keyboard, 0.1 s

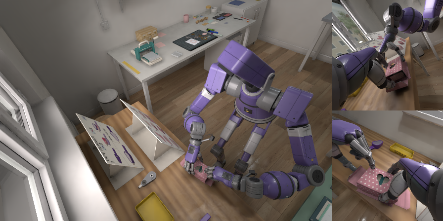R 89 961 466, 21 96 -20, -64 -2 -77, 71, tips 16 3 124, 21 90 126, 4 90 125, -13 89 122. L 154 939 405, -44 86 26, 74 51 -44, 35, tips 15 -12 124, 16 -80 125, 6 -44 74, -10 -40 66. Base. Camera 1001, -6 73 69, 100 9 0

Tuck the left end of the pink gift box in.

R> x14 L> f3 i2 j2 x1
